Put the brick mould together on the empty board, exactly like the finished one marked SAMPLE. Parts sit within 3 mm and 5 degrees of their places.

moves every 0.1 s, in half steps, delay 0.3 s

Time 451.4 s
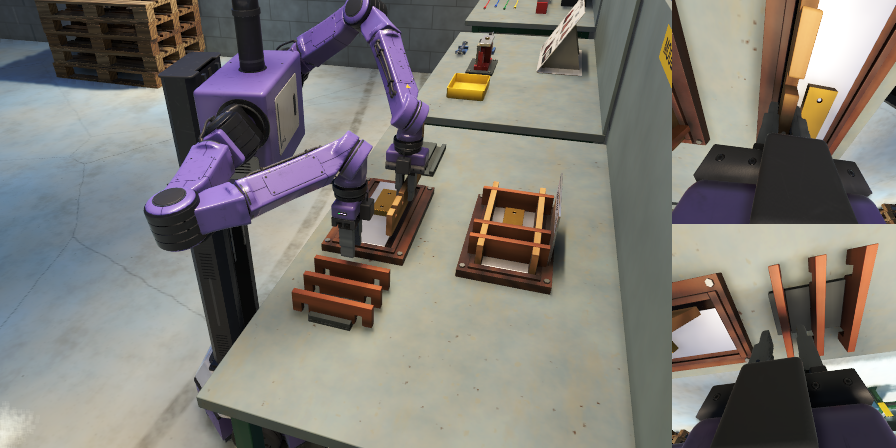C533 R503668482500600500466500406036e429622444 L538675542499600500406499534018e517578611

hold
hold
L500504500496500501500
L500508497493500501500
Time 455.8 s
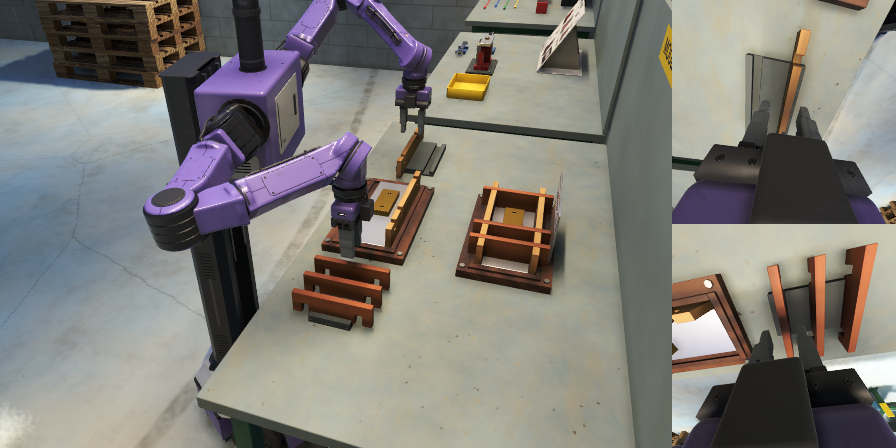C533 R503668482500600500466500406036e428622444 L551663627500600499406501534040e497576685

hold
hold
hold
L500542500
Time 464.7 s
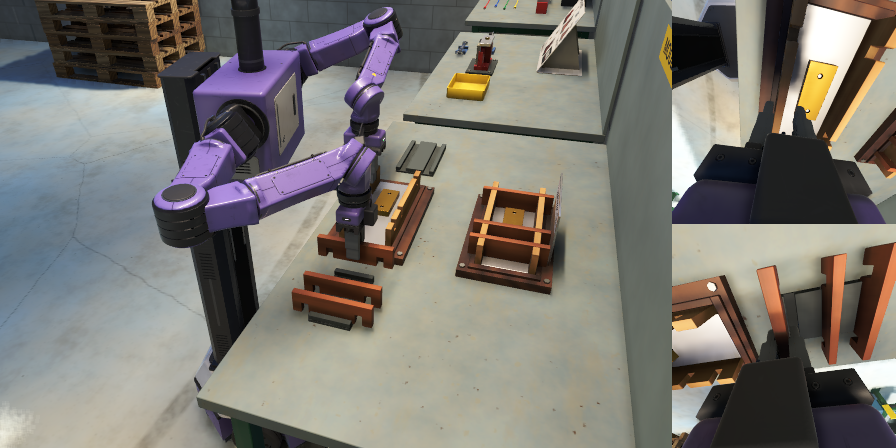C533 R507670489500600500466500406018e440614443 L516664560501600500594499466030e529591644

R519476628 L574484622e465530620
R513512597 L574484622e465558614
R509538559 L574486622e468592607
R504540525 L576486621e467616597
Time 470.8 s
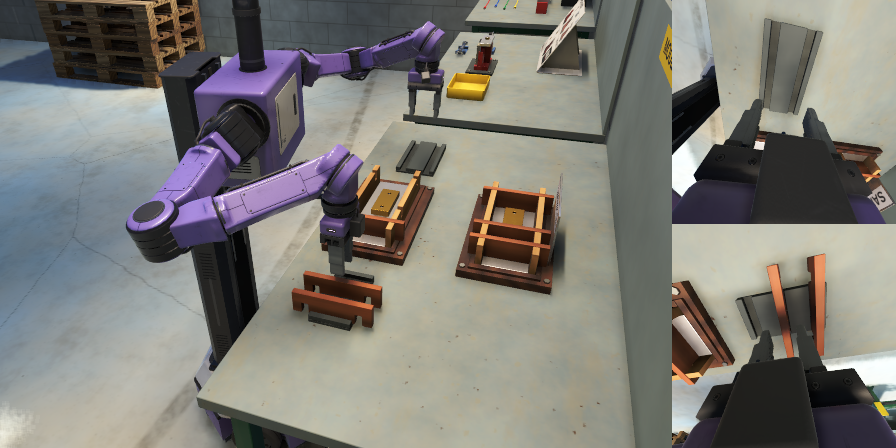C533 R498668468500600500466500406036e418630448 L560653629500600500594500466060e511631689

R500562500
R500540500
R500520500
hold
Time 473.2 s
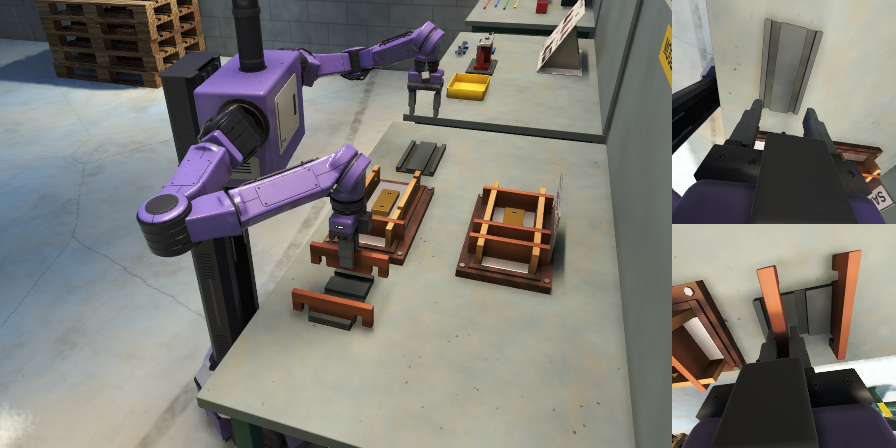C533 R504670480499600499465499406018e432620444 L560653629500600500594500466060e511631689

R536464629
R535464631
R533466632e620418558
R532472630500500500500e617428568
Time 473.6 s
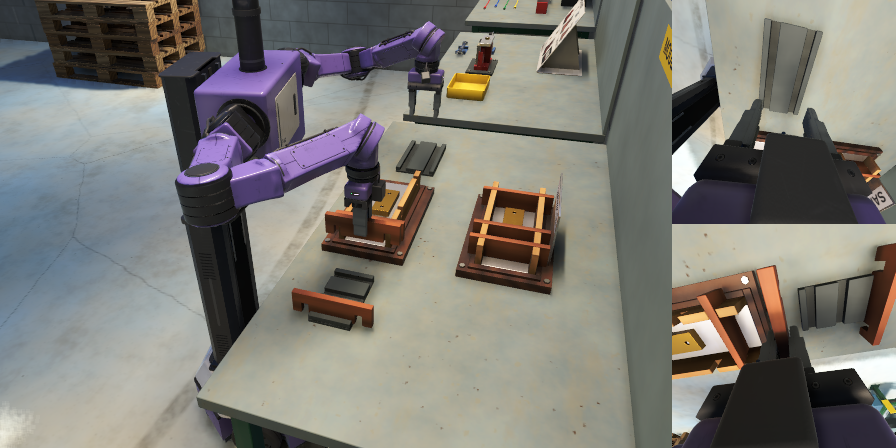C533 R511664500500600499465499406018e451604445 L560653629500600500594500466060e511631689

R528490626
R527512614
R519534582
R512546547
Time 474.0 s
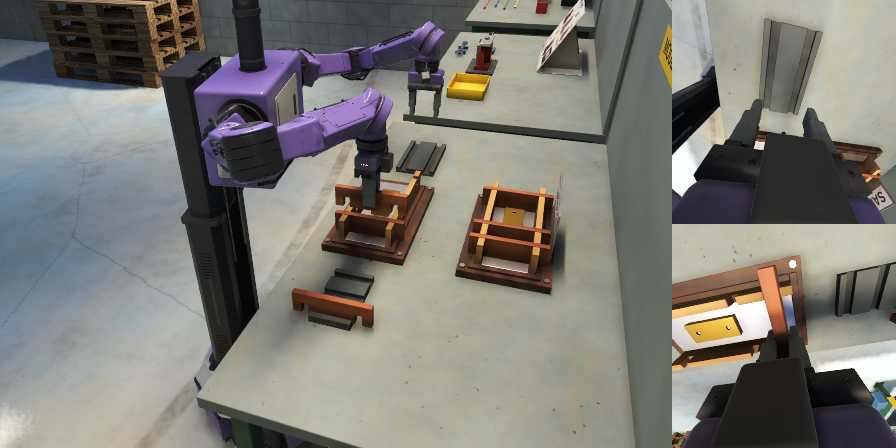C533 R517658521499600498465498406018e471591455 L560653629500600500594500466060e511631689

R505538519
R501524504
hold
hold
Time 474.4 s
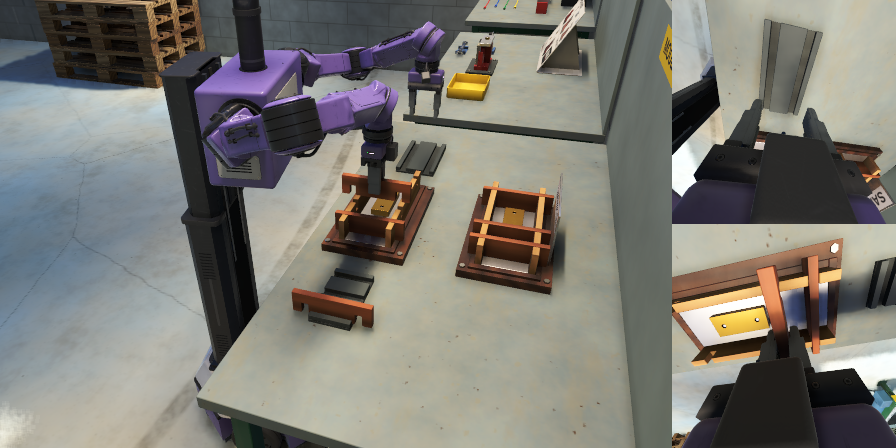C533 R520663534499600498466498406018e481589463 L560653629500600500594500466060e511631689

hold
R503518500e506516495
R503538500
R502548499
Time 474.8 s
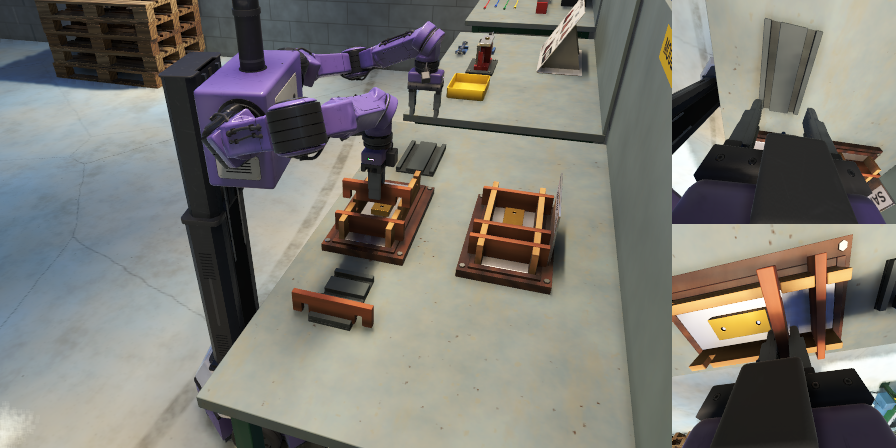C533 R520665534499600499466499406018e481590463 L560653629500600500594500466060e511631689

R500542500
R500534500
R498532501
R500538500
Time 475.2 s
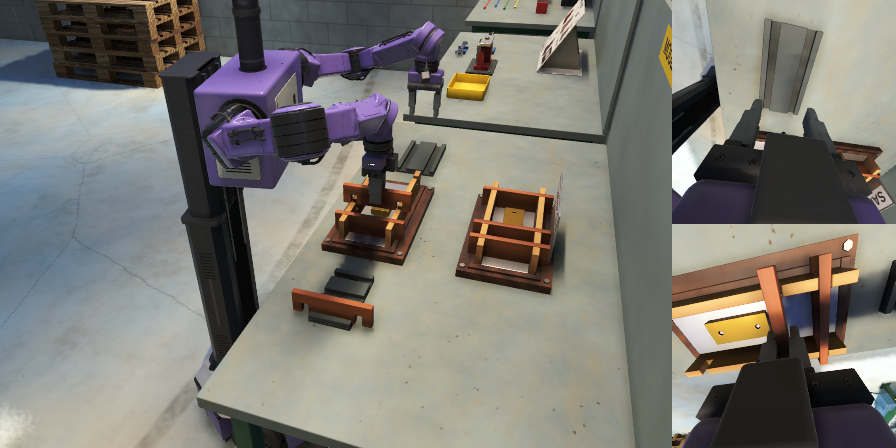C533 R520671534499600499465499406018e483593463 L560653629500600500594500466060e511631689

R500542500
R500534500
hold
hold
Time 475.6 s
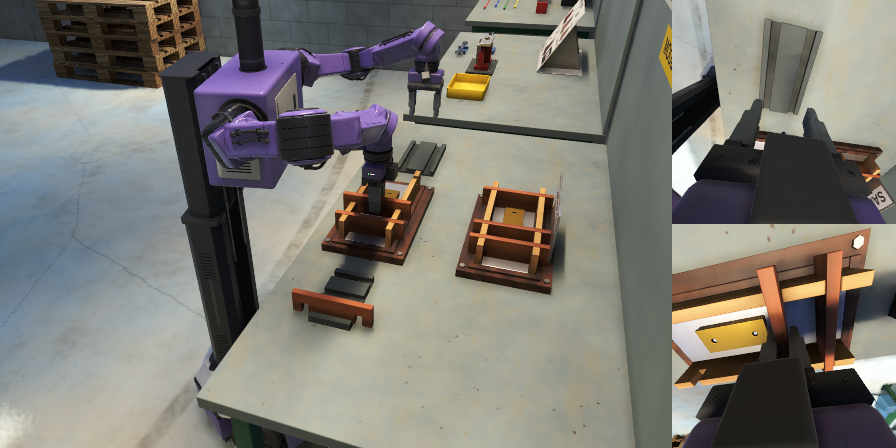C533 R520677534499600499466499406018e485595463 L560653629500600500594500466060e511631689

hold
R500502500500500500510
hold
hold
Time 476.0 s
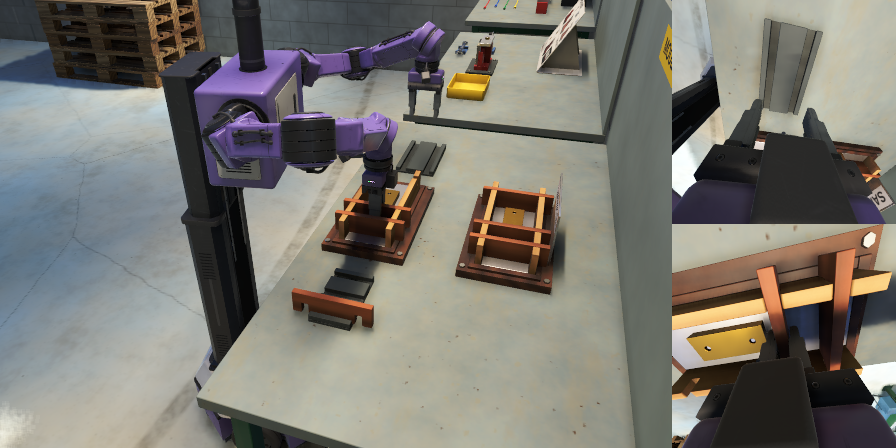C533 R520680534499600499466499406018e486596464 L560653629500600500594500466060e511631689

hold
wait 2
R500458500e488488494
R499420496e473474488
R494400477
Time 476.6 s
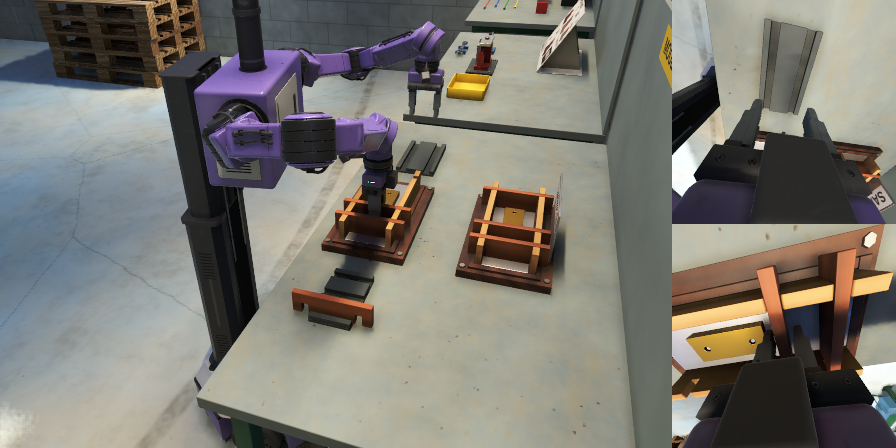C533 R520680534499600499466499406028e486596464 L560653629500600500594500466060e511631689

R485412448
R477442413500500500500
R472470387
R469490371e379556425
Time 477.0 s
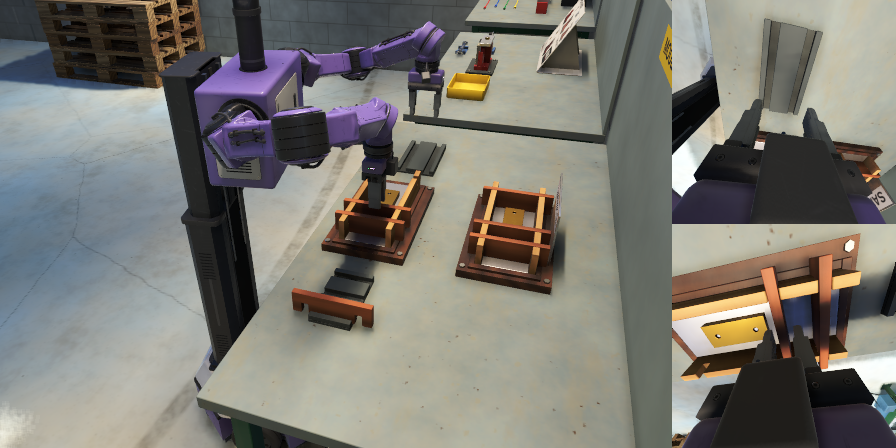C533 R519667531500600499466499406028e480592460 L560653629500600500594500466060e511631689

R467500368500500500508
R466502366
R461502367
R458504367
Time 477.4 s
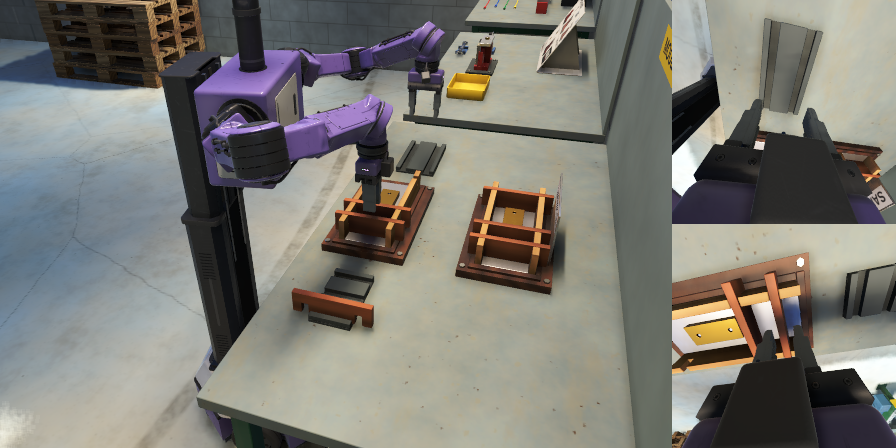C533 R515663513500600500466500406036e461599449 L560653629500600500594500466060e511631689

R455504370
R454504368
R451504370
R449504372498500501500
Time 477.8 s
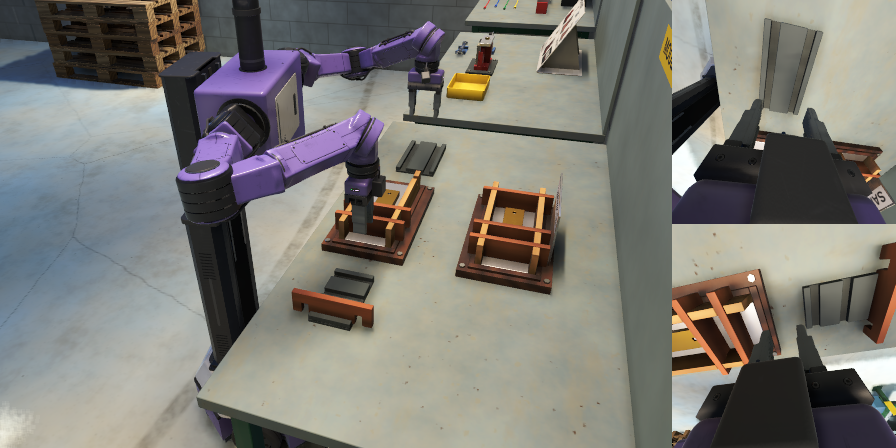C533 R509664492501600500466501406036e439613443 L560653629500600500594500466060e511631689

R448506373
R447508376
R449510385
R459520410
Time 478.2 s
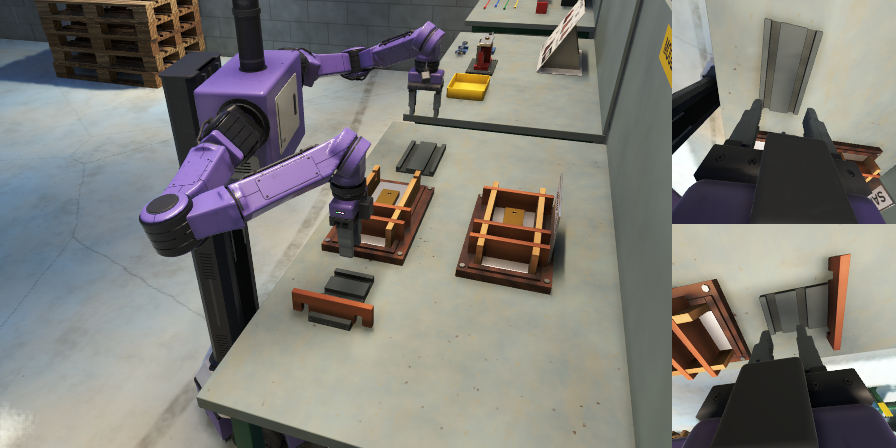C533 R501664471501600501466501406036e423629446 L560653629500600500594500466060e511631689

R472526438
R485524466
hold
hold
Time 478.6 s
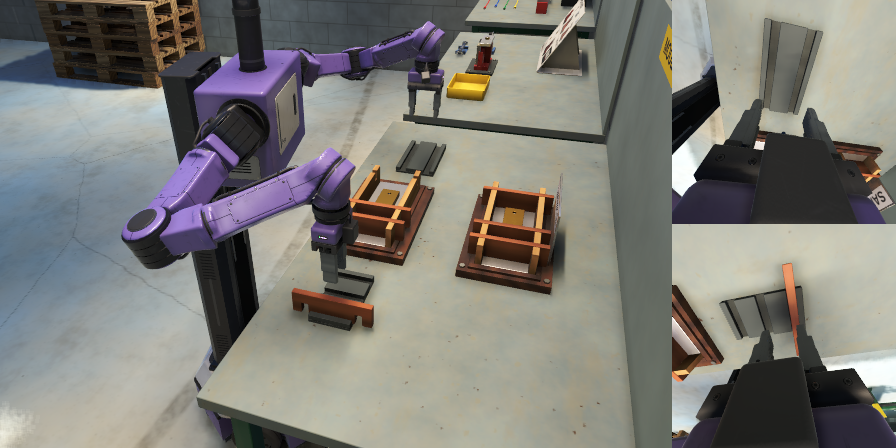C533 R494666456501600501466501406036e414637451 L560653629500600500594500466060e511631689

hold
hold
R500536500
R500572500
R500592500
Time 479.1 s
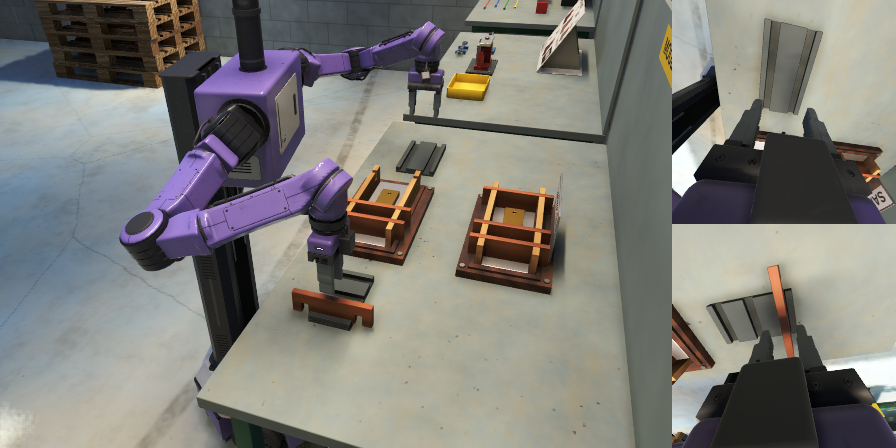C533 R493668454500600500466500406036e413638452 L560653629500600500594500466060e511631689

R500586500
R500562500
R498540501
R498520501e497518510
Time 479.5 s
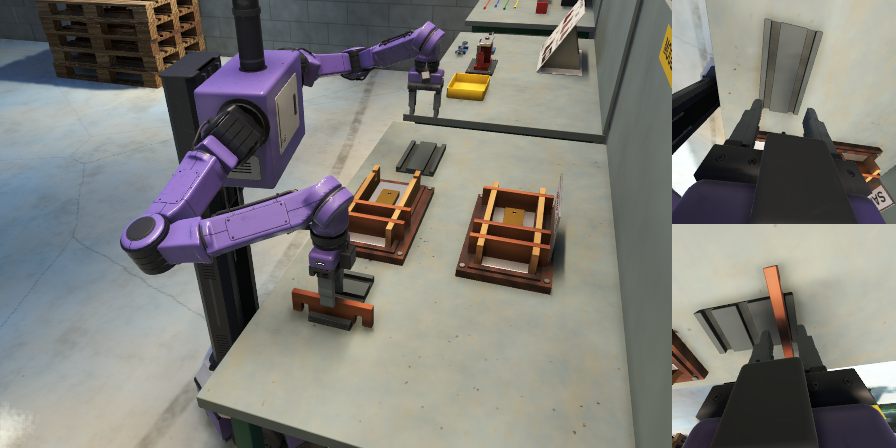C533 R493680454500600500465500406036e411643454 L560653629500600500594500466060e511631689

hold
hold
hold
hold
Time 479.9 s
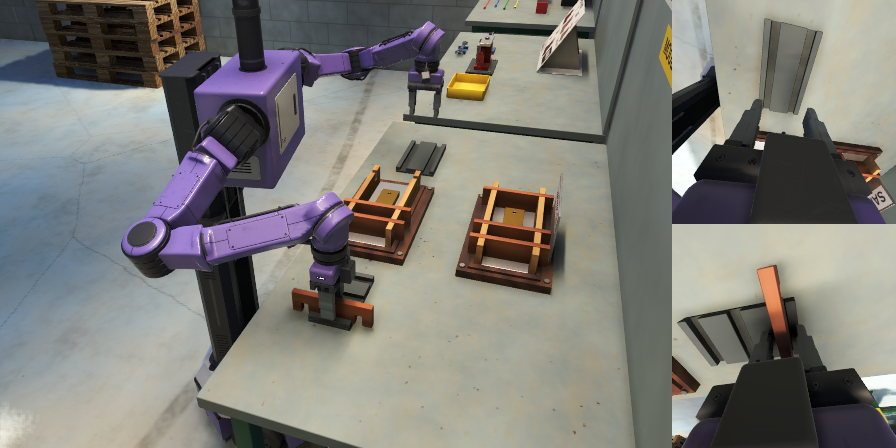C533 R493685454500600500466500406036e410646456 L560653629500600500594500466060e511631689

R500500500500500500464
hold
hold
hold
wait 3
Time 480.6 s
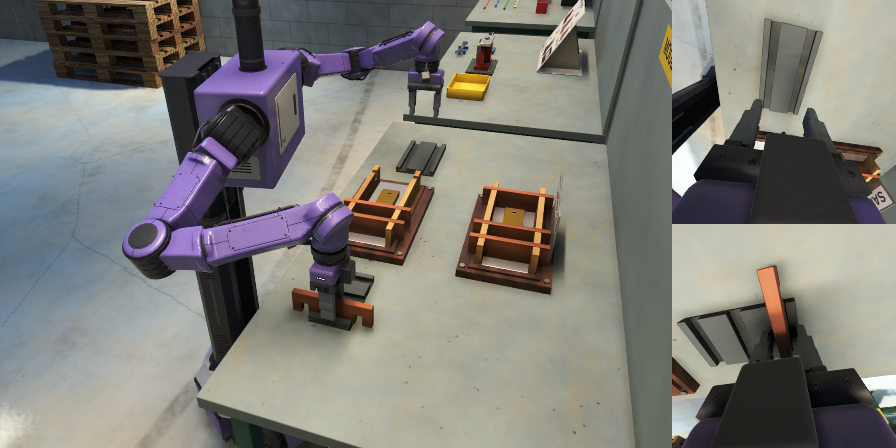C533 R493685454500600500466500406025e411646456 L560653629500600500594500466060e511631689

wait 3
R500478500
R501454504
R508420519
R518400542
R532404576
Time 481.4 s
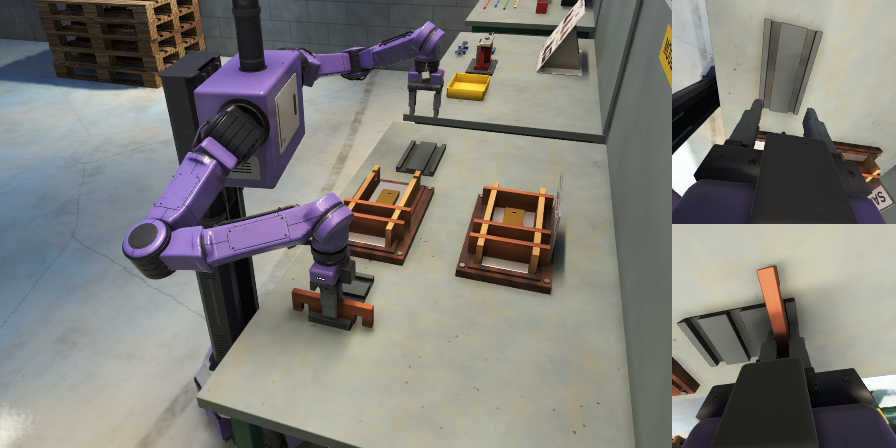C533 R493684454500600500465500406018e411645455 L560653629500600500594500466060e511631689

R546424606
R552450627
R555468637
R556478642
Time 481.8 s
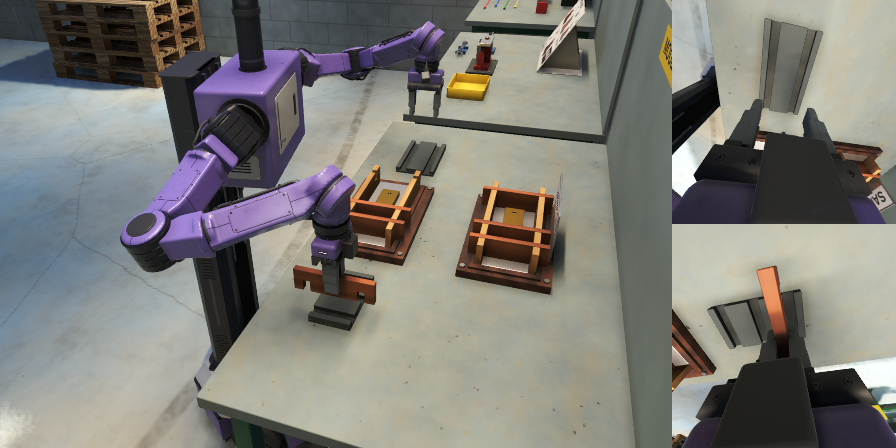C533 R496669461500600499465499406018e417633449 L560653629500600500594500466060e511631689

R555482643
R553484644
R552484645
R548484648
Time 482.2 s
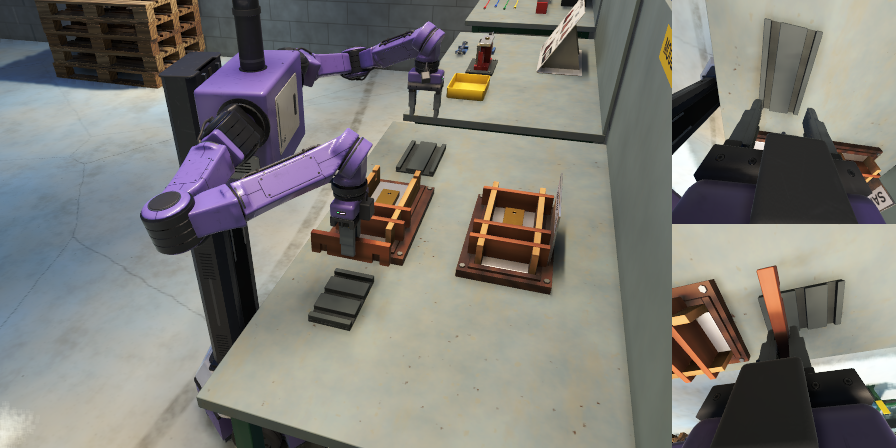C533 R505664482500600499465499406018e435618443 L560653629500600500594500466060e511631689

R546484648
R544484649
R544484646
R544482649e623430597
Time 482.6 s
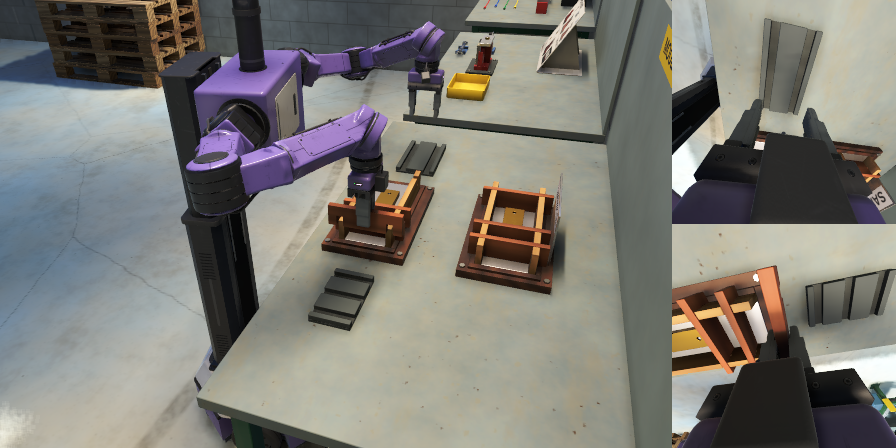C533 R513661505499600499466499406018e457599448 L560653629500600500594500466060e511631689

R544482649e616446604
R544482649e607458612
R546484648e596464618
R544486649e588474624
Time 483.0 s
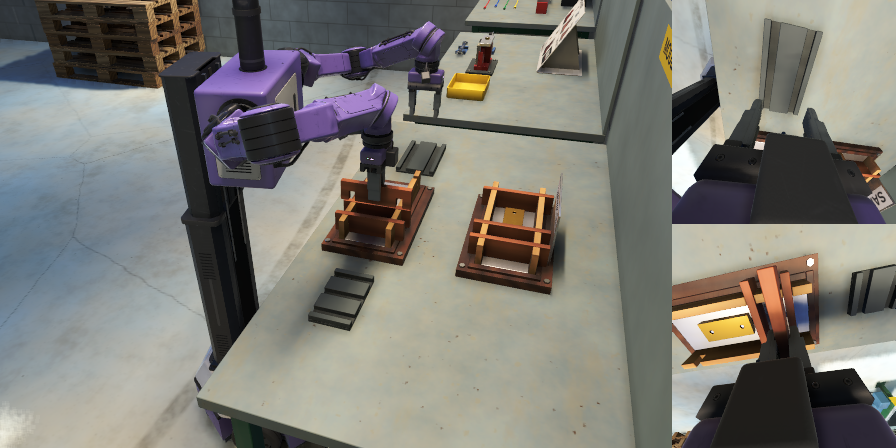C533 R521659528500600499466499406018e478586462 L560653629500600500594500466060e511631689

R544492646e578484627
R542508640e571498625
R539528627e562512617
R528546593e550524585
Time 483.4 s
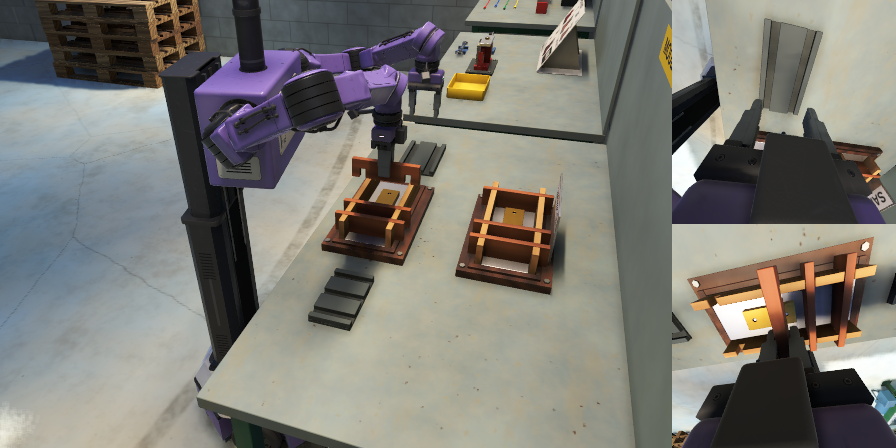C533 R528656552499600499466499406018e493581482 L560653629500600500594500466060e511631689

R518556555e534528552
R507544522e520522522
hold
hold
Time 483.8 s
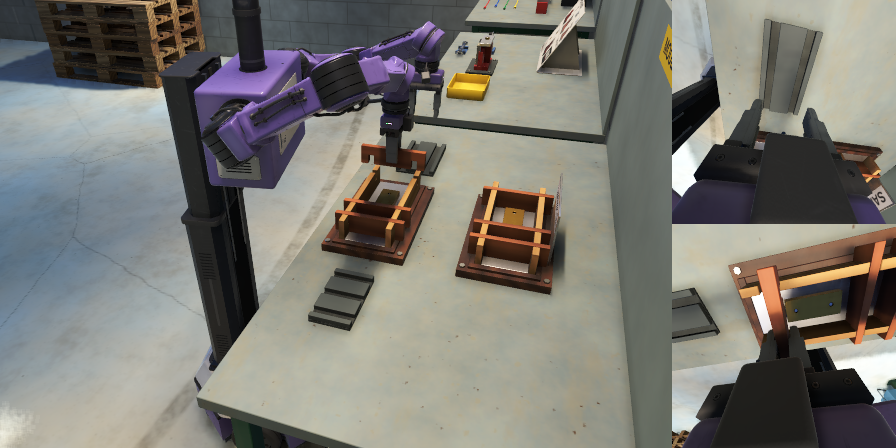C533 R533661571499600499466499406018e502584498 L560653629500600500594500466060e511631689

hold
hold
R501522502
R503540500
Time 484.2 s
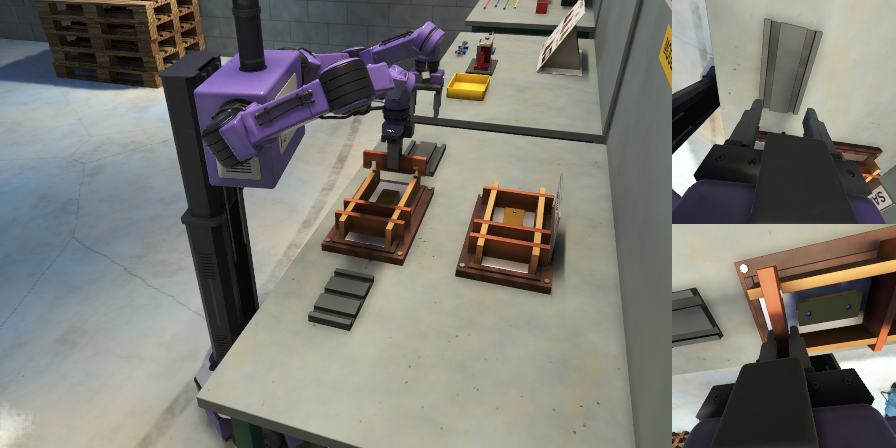C533 R534665572500600500466500406018e503585498 L560653629500600500594500466060e511630689

R502550499
R502542499e511522504
R500534500e510520503
R498532501e510520503
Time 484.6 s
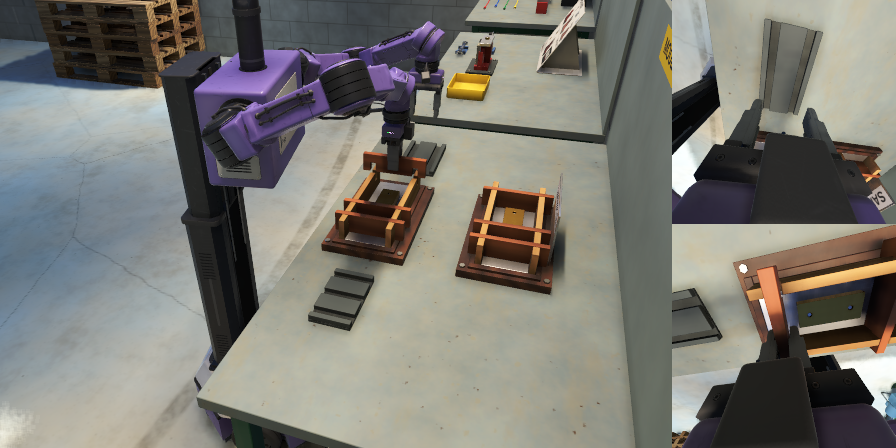C533 R534669573500600500466500406018e504587499 L560653629500600500594500466060e511631689

R500538500e509520505
R500542500e511522507
R500534500
R500518500
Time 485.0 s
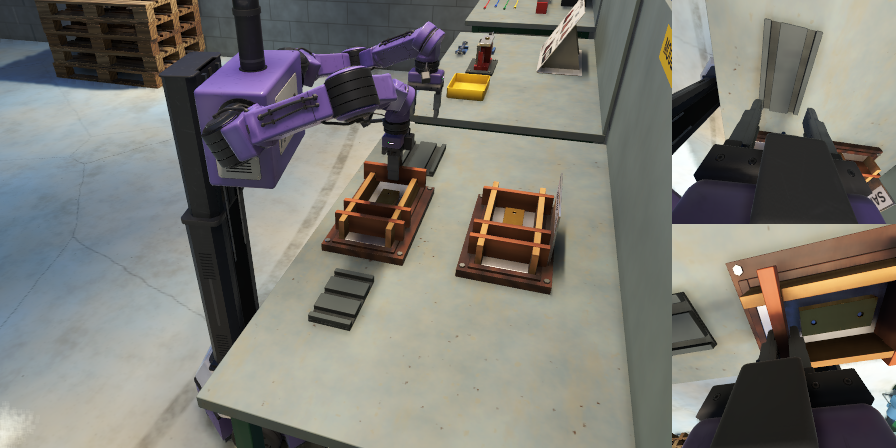C533 R534675573500600500466500406018e506590500 L560653629500600500594500466060e511631689

hold
hold
hold
R499502498498500501510
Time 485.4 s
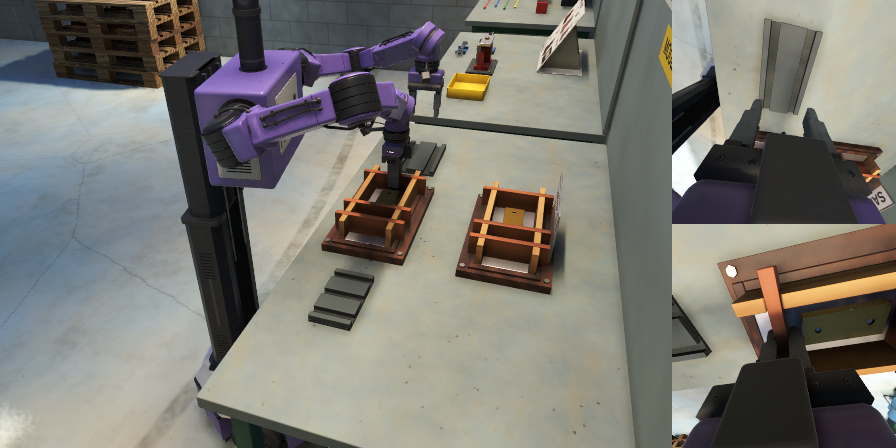C533 R534680573500600500466500406018e506592500 L560653629500600500594500466060e511631689

hold
hold
R500500500
hold
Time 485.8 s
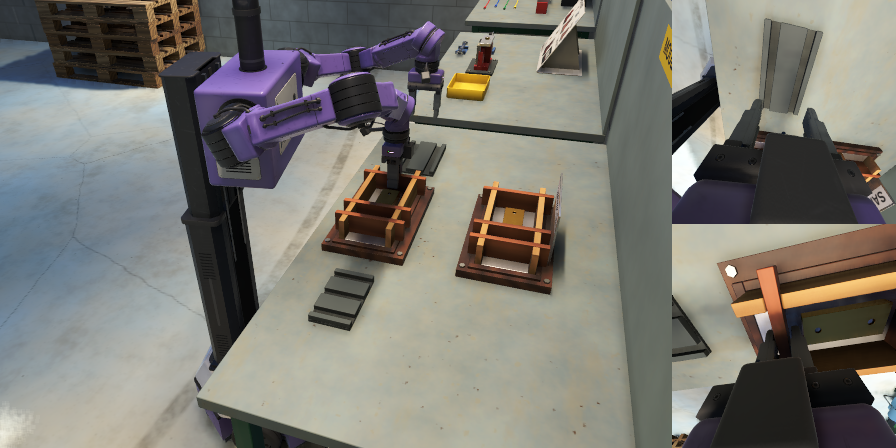C533 R534680573500600499466499406028e507592500 L560653629500600500594500466060e511631689

hold
R500460500
R499420496e479460486
R490390477e464446465
R475390456e455446444
R462406430500500500500e445450424
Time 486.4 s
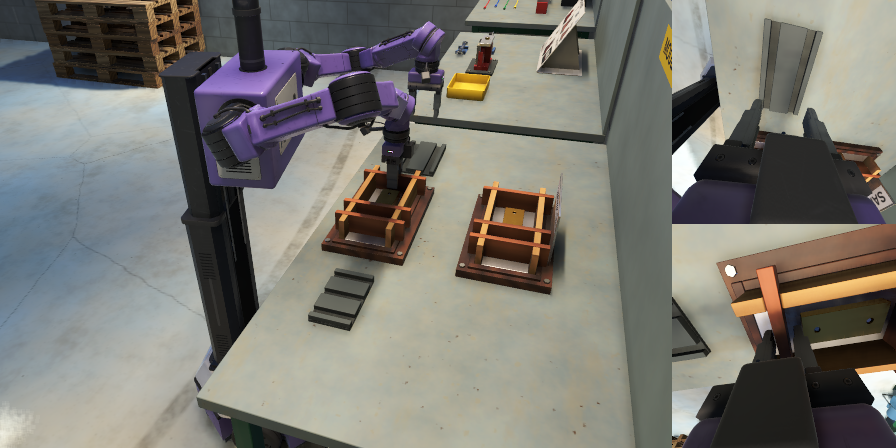C533 R534676573500600499466499406028e505590500 L560653629500600500594500466060e511631689

R453420412e436458410
R446432400e427468402
R444440397498500501532e420478400
R445444398e417486405
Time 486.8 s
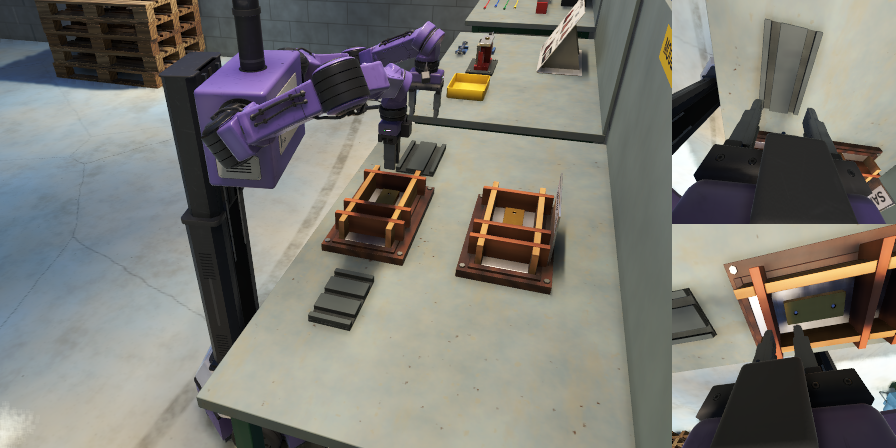C533 R530659564501600500466500406028e497581489 L560653629500600500594500466060e511631689

R449450403e418494412
R455458418
R465468436
R478480459
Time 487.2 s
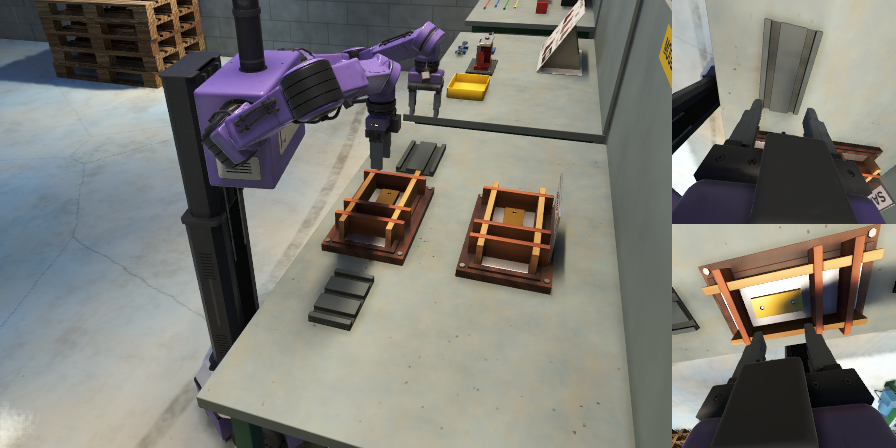C533 R521650548501600500465500406060e484579474 L560653629500600500594500466060e511631689

hold
hold
hold
R500500500500500500500
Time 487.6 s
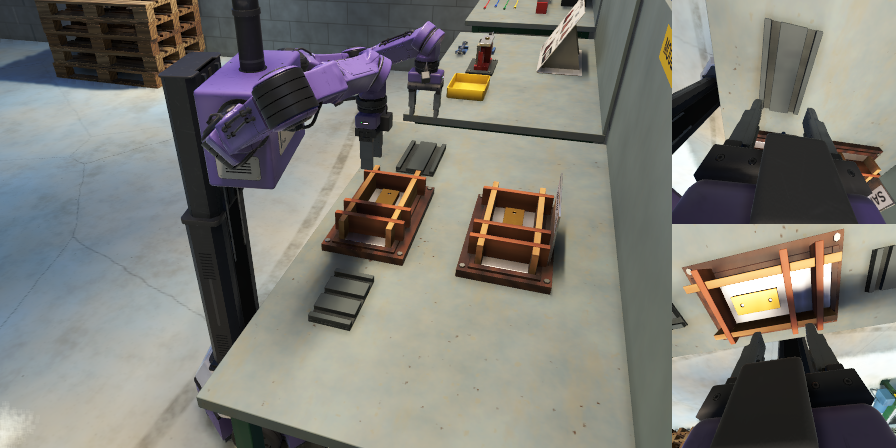C533 R517646539500600500465500406060e476579467 L560653629500600500594500466060e511631689

hold
hold
hold
hold
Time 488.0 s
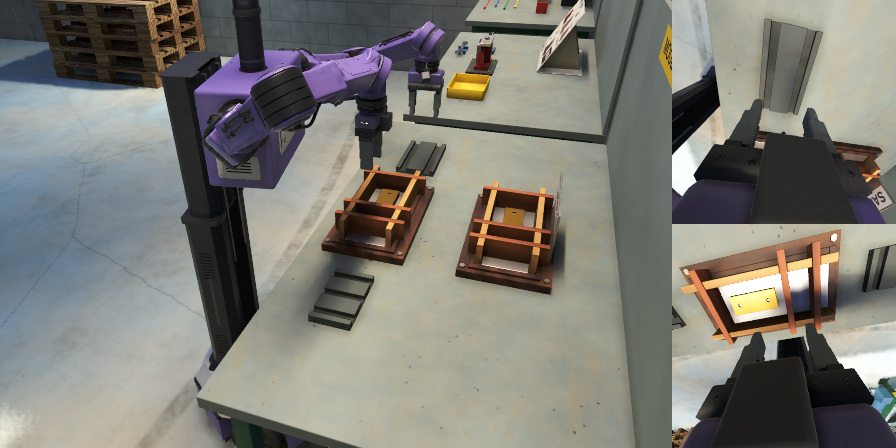C533 R517646539500600499465500406060e476579467 L560653629500600500594500466060e511631689

hold
hold
hold
hold
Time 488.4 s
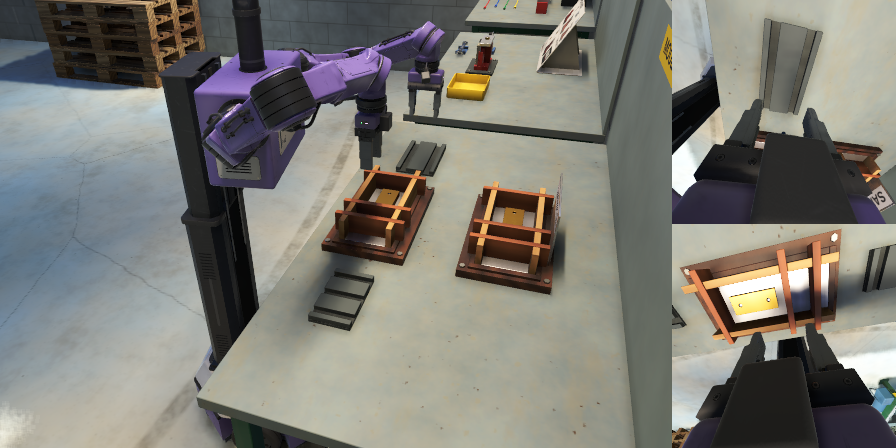C533 R517646539500600500465500406060e476579467 L560653629500600500594500466060e511631689

hold
hold
hold
hold
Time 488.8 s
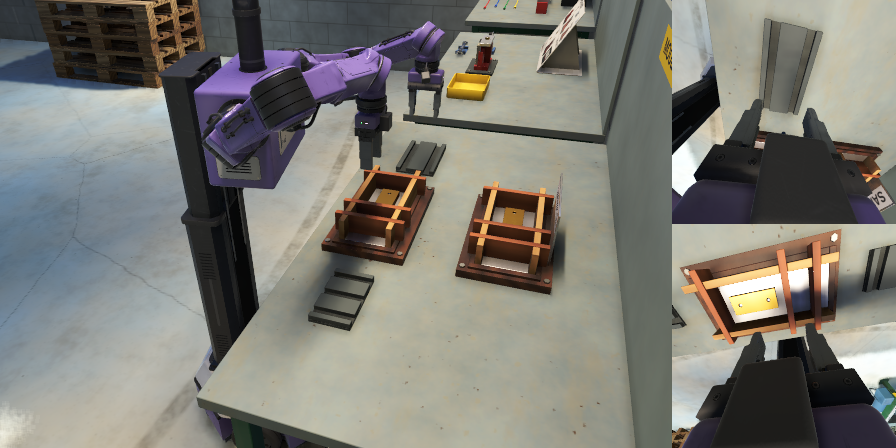C533 R517646539500600500465500406060e476579467 L560653629500600500594500466060e511631689

done
